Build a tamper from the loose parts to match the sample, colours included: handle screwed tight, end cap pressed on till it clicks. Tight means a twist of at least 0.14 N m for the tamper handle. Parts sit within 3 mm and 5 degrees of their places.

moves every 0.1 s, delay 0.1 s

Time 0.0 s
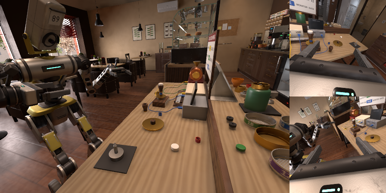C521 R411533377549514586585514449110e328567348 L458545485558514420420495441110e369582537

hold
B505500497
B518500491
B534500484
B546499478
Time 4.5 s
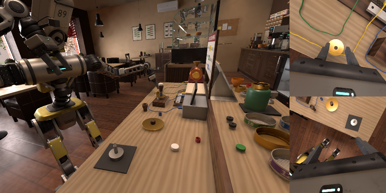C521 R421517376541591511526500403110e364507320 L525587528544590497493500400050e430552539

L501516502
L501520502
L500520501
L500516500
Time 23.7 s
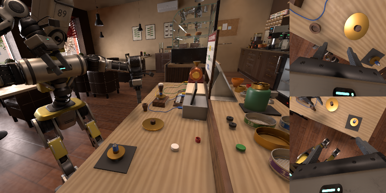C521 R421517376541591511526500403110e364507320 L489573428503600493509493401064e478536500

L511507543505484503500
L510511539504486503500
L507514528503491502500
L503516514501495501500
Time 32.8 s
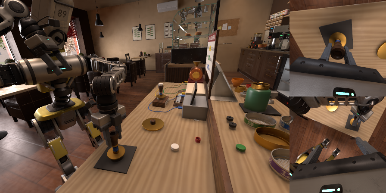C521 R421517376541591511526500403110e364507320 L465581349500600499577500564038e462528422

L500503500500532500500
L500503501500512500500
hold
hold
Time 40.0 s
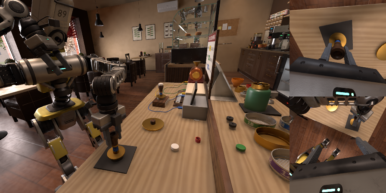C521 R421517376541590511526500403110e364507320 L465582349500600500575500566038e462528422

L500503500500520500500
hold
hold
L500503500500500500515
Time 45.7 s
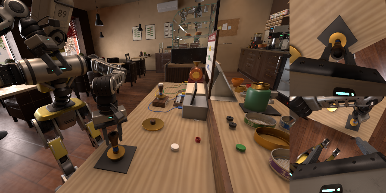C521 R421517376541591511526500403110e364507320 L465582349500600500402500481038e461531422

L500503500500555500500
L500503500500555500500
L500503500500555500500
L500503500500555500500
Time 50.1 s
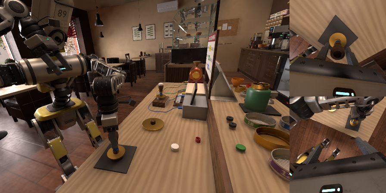C521 R421517376541591511526500403110e364507320 L465582349500600500534500406052e460535421

L500500500500445500500
L500500500500449500500
L500500500500469500500
L500500500500489501500
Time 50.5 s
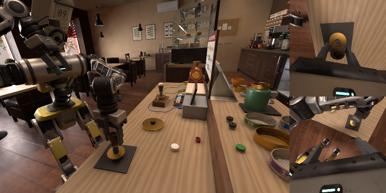C521 R421517376541591511526500403110e364507320 L465582350500600500594500465052e459537421

L500500500
hold
L500500500500501500460
L500500500500501500460
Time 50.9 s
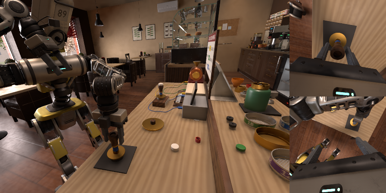C521 R421517376541591511526500403110e364507320 L465582350499600500595501469052e459537421

L500500500500500500460
hold
L500500500500504500500
L500500500500523500500
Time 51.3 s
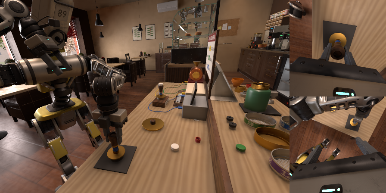C521 R421517376541591511526500403110e364507320 L465582350499600499595500468038e459537421

L500501500500544500500
L500501500500553499500
L500501500500554499500
L500502500500555500500
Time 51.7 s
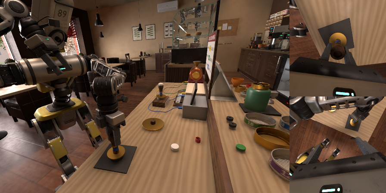C521 R421517376541591511526500403110e364507320 L465582350500600500557500418038e460535421

L500502500499555500500
L500503500499555500500
L500503500499555500500
L500503500500555500500e500501501
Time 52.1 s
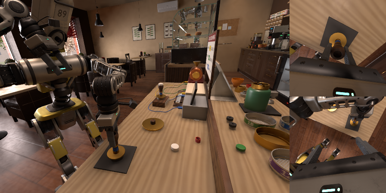C521 R421517376541591511526500403110e364507320 L465582350499600500487500401038e461533421

L500503500499555500500
L500503500499555500500
L500503500499555500500
L500503500500555500500
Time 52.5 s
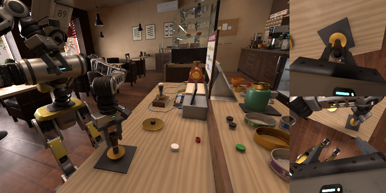C521 R421517376541591511526500403110e364507320 L465582349500600499412500452038e461532421

L500503501500555500500
L500503501500555500500
L500503501500555500500
L500503501500555500500
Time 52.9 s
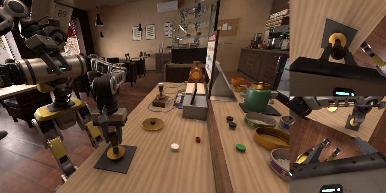C521 R421517376541590511526500403110e364507320 L465582349500600499403500523038e462531422

L501503501500555500500
L501503500500555499500
L501503500500555499500
L501503500500555500500
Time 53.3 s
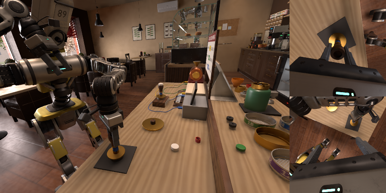C521 R421517376541590511526500403110e364507320 L465582349500600500461500592038e462529422

L501503500500555500500
L501503500499555500500
L501503500499555500500
L501503500500555500500
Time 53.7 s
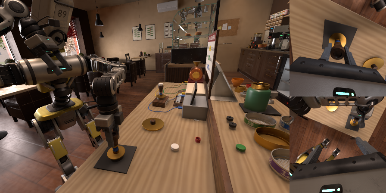C521 R421517376541590511526500403110e364507320 L465582349499600500542501591038e462528422

L501503500500551500500
L501503500499531500500
L501503500500511500500
L500503500500502500500
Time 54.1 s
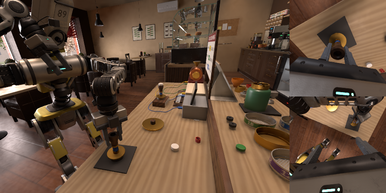C521 R421517376541590511526500403110e364507320 L465582350500600499585501553038e462527422

hold
hold
L501503500500499500515
L501503500500499500514
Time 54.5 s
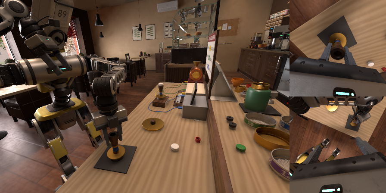C521 R421517376541590511526500403110e364507320 L465582350500600499586501551038e462527422

hold
L499500500500500500500
L499499500500496500500
L500499500500477500500e499505499
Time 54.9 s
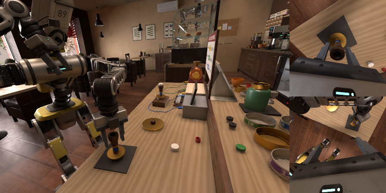C521 R421517376541591511526500403110e364507320 L465583350500600500585500552052e462528422

L500499500500456500500
L499500500500447500500
L500499499500446500500
L500499499500445501500
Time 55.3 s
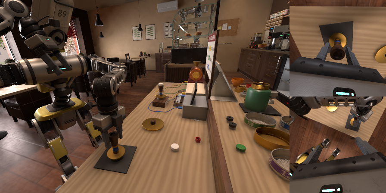C521 R421517376541591511526500403110e364507320 L465582350500600500536500593052e462529422

L500499500500445501500
L500499500500445500500
L500499500500445500500
L500500500500445500500
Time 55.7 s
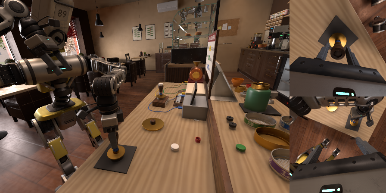C521 R421517376541591511526500403110e364507320 L465582349500600499465500594052e462530422

L500501500500445500500
L500500500500445500500
L499500500500445501500
L500500500500445501500
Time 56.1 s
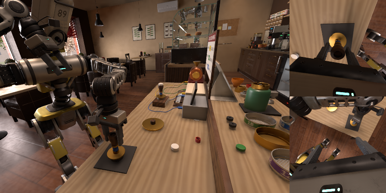C521 R421517376541591511526500403110e364507320 L465582349500600499407500537052e462530422

L500500500501445500500e497506500
L500500500501445500500
L500500500500445500500
L501500500500446500500
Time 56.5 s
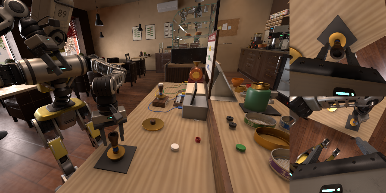C521 R421517376541591511526500403110e364507320 L465582349499600500410499456052e461532421

L500500500500446500500
L499500500500445500500
L500500500500445500500
L500500500500445501500
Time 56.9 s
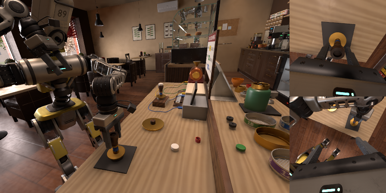C521 R421517376541591511526500403110e364507320 L465582349500600499482499402052e461534421

L500501500500445501500
L500501500501445500500
L500500500501449500500
L500499500500468500500
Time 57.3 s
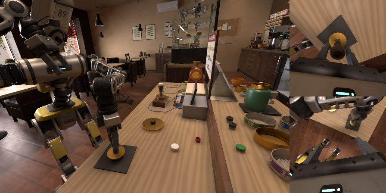C521 R421517376541591511526500403110e364507320 L465582349500600499553500415052e460535421

hold
hold
hold
L500501500500500500460
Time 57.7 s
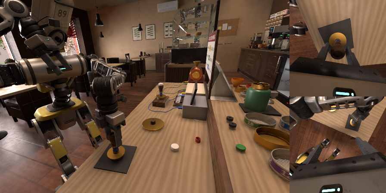C521 R421517376541591511526500403110e364507320 L465582349500600499574500433052e460535421

L500500500500500500460
L500500500500500500460e498504499
L500500500500500500490
L500500500500512500490
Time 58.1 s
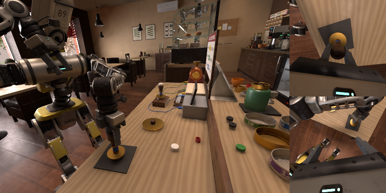C521 R421517376541591511526500403110e364507320 L465582349500600499574500433038e459536421

L500500500500533500490
L500501500500547500500
L500501500500552500500
L500502500500553500500
